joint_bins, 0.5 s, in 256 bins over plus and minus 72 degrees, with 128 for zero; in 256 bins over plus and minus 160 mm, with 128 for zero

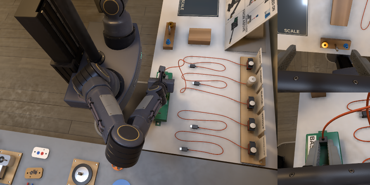R joints 42 55 38 134 -34 7 -72, 302 -40 51, 0 74 -67, 100 0 0, 15. L joints 3 3 -1 104 -21 73 3, 379 305 281, 0 0 -100, 0 -100 0, 110. Torso joints 530. Base. Camera 421 -554 1009, -21 40 -89, 97 17 -15

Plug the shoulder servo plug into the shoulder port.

128 128 128 128 128 128 128 78 128 128 128 128 128 128 128 255 128 128 128 128
